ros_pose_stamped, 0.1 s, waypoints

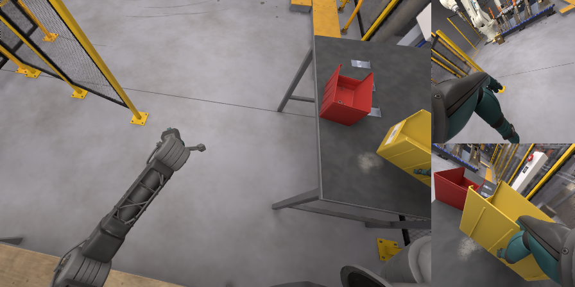R 108 -721 157, 3 -3 -100, 52 -85 4, 0, tips 16 38 124, 21 49 125, 3 48 123, -12 47 120. L 523 3 102, 0 0 -100, -100 0 0, 96, tips 15 12 123, 21 -106 124, 4 -106 125, -13 -107 122. Base. Camera 215 -23 752, 38 -16 -91, -38 -92 0
right_pose: {position: {x: 0.1082, y: -0.7208, z: 0.1569}, orientation: {x: 0.962, y: 0.271, z: 0.012, w: 0.019}}
right_gripper: {position: 0.0000}
right_thumb: {thumb_x: 0.0159, thumb_y: 0.0379, thumb_z: 0.1240}
right_index: {index_x: 0.0213, index_y: 0.0490, index_z: 0.1252}
right_middle: {middle_x: 0.0030, middle_y: 0.0484, middle_z: 0.1228}
right_ring: {ring_x: -0.0121, ring_y: 0.0472, ring_z: 0.1202}
left_pose: {position: {x: 0.5227, y: 0.0026, z: 0.1018}, orientation: {x: 0.707, y: -0.707, z: 0.000, w: 0.001}}
left_gripper: {position: 0.0960}
left_thumb: {thumb_x: 0.0151, thumb_y: 0.0120, thumb_z: 0.1231}
left_index: {index_x: 0.0211, index_y: -0.1056, index_z: 0.1242}
left_middle: {middle_x: 0.0040, middle_y: -0.1062, middle_z: 0.1253}
left_ring: {ring_x: -0.0125, ring_y: -0.1069, ring_z: 0.1215}
base: {forward: 0.0000, left: 0.0000, turn_left: 0.000}

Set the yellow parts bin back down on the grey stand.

right_pose: {position: {x: 0.0957, y: -0.7207, z: 0.0860}, orientation: {x: 0.961, y: 0.276, z: 0.011, w: 0.023}}
right_thumb: {thumb_x: 0.0218, thumb_y: 0.0799, thumb_z: 0.0990}
right_index: {index_x: 0.0178, index_y: 0.0249, index_z: 0.1132}
right_middle: {middle_x: 0.0052, middle_y: 0.0414, middle_z: 0.1178}
right_ring: {ring_x: -0.0113, ring_y: 0.0431, ring_z: 0.1181}
left_pose: {position: {x: 0.5229, y: 0.0019, z: 0.1021}, orientation: {x: 0.707, y: -0.707, z: 0.000, w: 0.000}}
